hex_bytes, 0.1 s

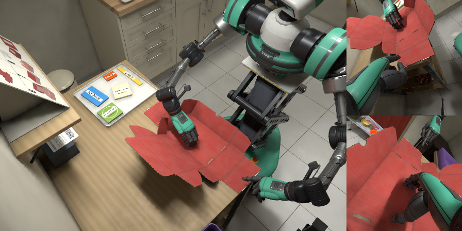R 36 948 606, 2 100 -1, 67 -2 -74, 83, tips 15 -3 124, 21 94 126, 4 96 125, -12 96 122, -27 94 108. L 311 925 330, -2 100 0, 86 1 -51, 0, tips 32 -82 89, 25 -131 109, 5 -46 109, -11 -45 108, -23 -50 110. Base. Camera 1785, -2 80 60, 100 3 0

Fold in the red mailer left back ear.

8008008008008008002878007F37F48008008008008008008008008008008008007BB7D9824800800800FFF8287FB7F87FA7E27EA80481B7DD80381B7D88217FA804800800800
